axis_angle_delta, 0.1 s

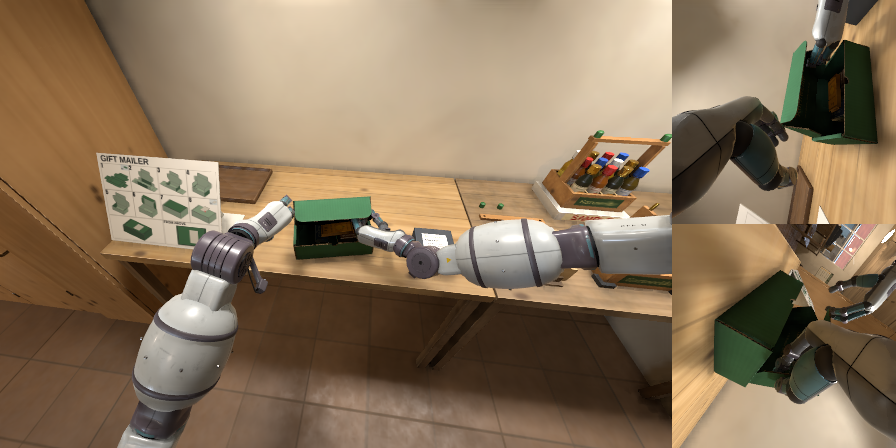R 770 -172 906, 100 -4 -5, 4 100 1, 0, tips 22 45 152, 35 61 153, 7 66 151. L 708 120 969, 73 25 -64, -55 77 -33, 51, tips 22 -22 153, 30 -93 154, 6 -94 154. Base. Head -6 45. Camera 191 -8 1455, 70 -7 -71, -10 -99 0

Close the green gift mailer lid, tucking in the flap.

right position: 0.1 0.1 -0.3; rotation: -0.80 0.60 0.09 0.6; thumb: 0.3 2.3 -0.8; index: -0.7 -1.8 -0.9; middle: 0.0 0.0 0.0
left position: 0.9 -1.5 2.9; rotation: -0.48 0.60 0.64 20.2; gripper: 5.1; thumb: 0.0 0.0 0.0; index: 0.1 0.0 0.0; middle: 0.0 -0.1 0.0
base: 0.0 0.0 0.0
